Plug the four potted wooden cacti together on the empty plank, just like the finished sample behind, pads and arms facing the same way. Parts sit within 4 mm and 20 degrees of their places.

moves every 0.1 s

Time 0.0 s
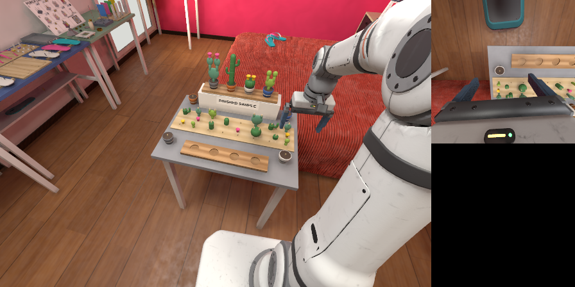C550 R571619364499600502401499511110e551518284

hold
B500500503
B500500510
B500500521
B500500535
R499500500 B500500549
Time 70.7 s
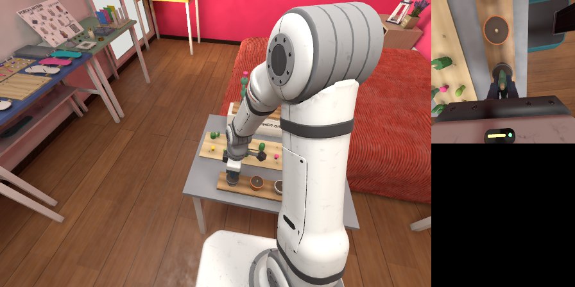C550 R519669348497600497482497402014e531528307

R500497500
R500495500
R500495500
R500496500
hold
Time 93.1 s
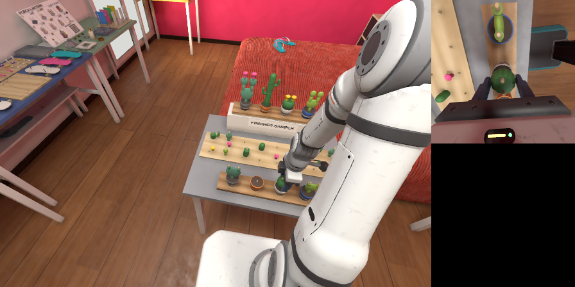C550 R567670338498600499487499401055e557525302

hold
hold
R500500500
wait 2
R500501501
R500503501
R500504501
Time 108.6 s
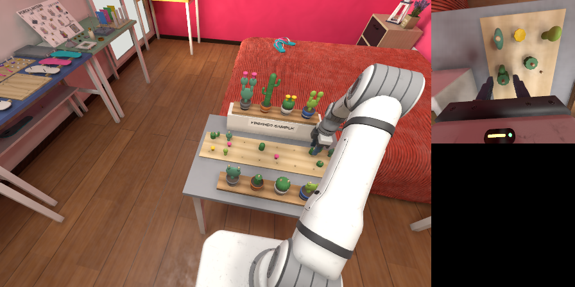C550 R618684389498600499483498401044e585559331

R499515500
R500508500
R501503500
R501502500
R500501500
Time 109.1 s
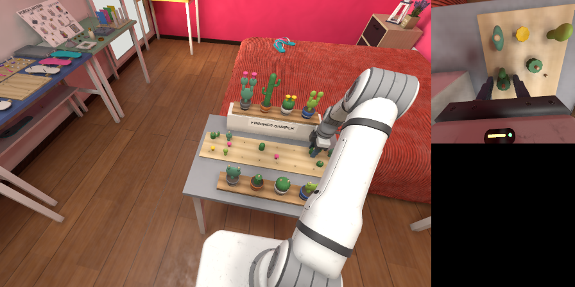C550 R618687389498600499483499401044e586562333

R499501500
hold
R500500500
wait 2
R500500499500500500492
R501499499
R501499499
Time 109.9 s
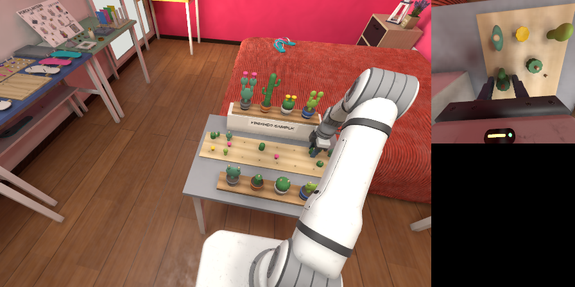C550 R618687389498600499483499401036e586562333

hold
hold
hold
R500500500500500500492
hold
R500499500500500500492
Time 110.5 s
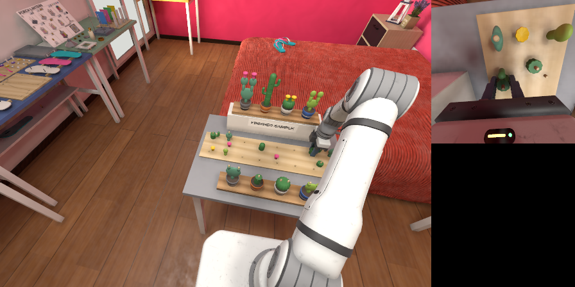C550 R618688388498600499483499401028e586562333

hold
hold
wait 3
R500498500
R500496500
R500492500
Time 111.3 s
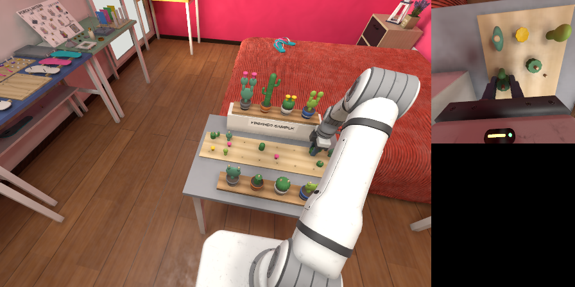C550 R618687389498600499483499401027e586561333

R500488500500501500500
R500483499500507500500
R499480499500514500500
R500478500500518500500
R500478500500519500500
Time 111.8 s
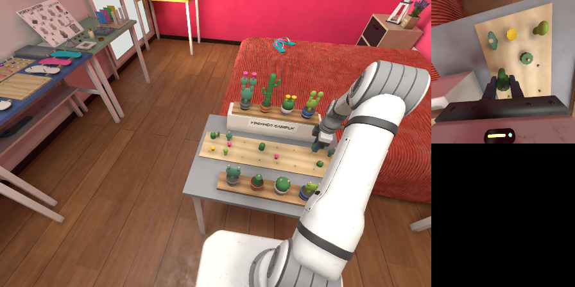C550 R618678389498600500467499406027e584556329

R501477500500520500500
R499477498500520500500
R497477497500519500500
R494478495500519500500
R491480493500519500500
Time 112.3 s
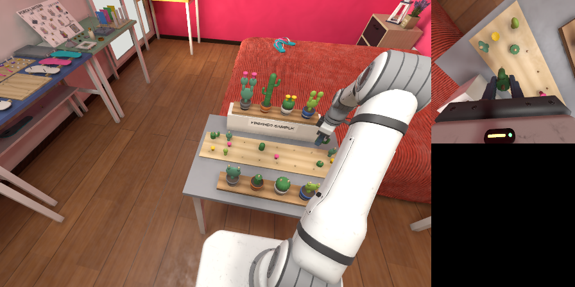C550 R616666388498600501435499424027e581549324

R487484492500519501500
R484489490499519501500
R482492489499519500500
R481493489500519500500
R481494488500519500500
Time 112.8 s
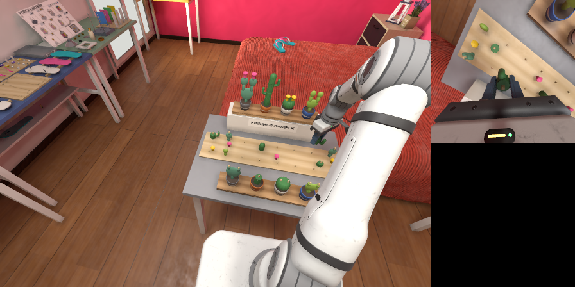C550 R608660383498600501413499452027e575541319

R480496488500519500500
R480497489500519500500
R481496489500519500500
R481495488500519501500
R481496488500519501500
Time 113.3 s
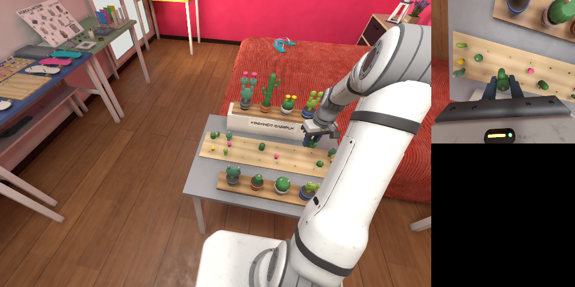C550 R597657377499600502401499485027e569535314

R481496488500519500500
R481496488500519500500
R481495488500519500500
R481496488500519500500
R480497488500519501500
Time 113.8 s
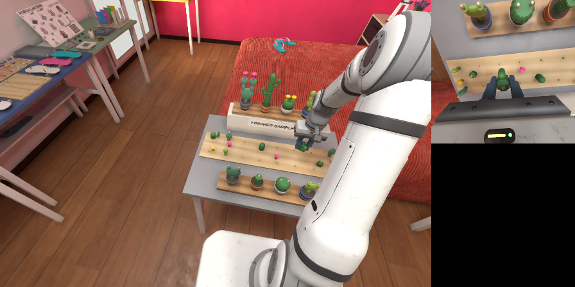C550 R587655371500600503402499521027e564530309

R479498489500519501500
R479498489500519500500
R480497488500519500500
R481497487499519500500
R482498487500519500500
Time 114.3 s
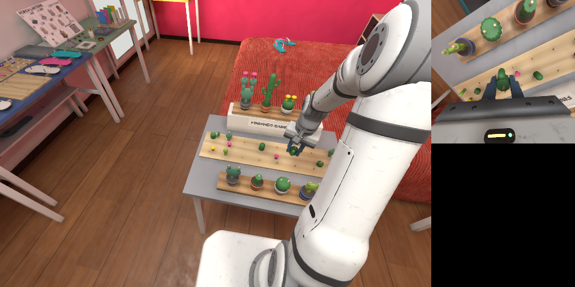C550 R576654365501600503416499554027e558527304

R481498488500519500500
R480497488500519501500
R480498488500519501500
R480498490500519500500
R479499490500520500500
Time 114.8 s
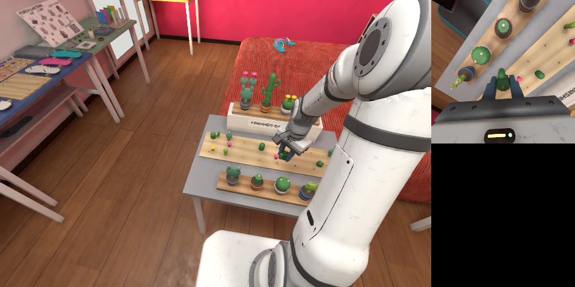C550 R566653359502600502440499580027e553524298

R479500488500520500500
R480501486500519501500
R480502486500519501500
R479501488500519500500
R479501489500519500500
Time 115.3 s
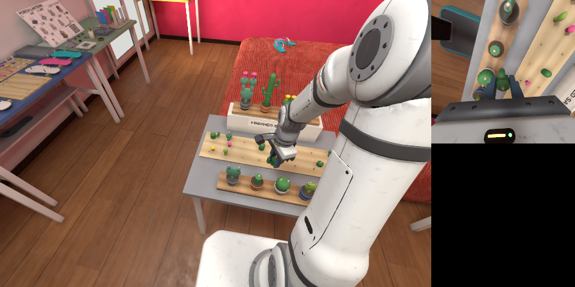C550 R556654353502600502473499596027e548521294

R479501488500519500500
R480501488500519501500
R481500489500519501500
R483500490500517500500
R486499491500514500500
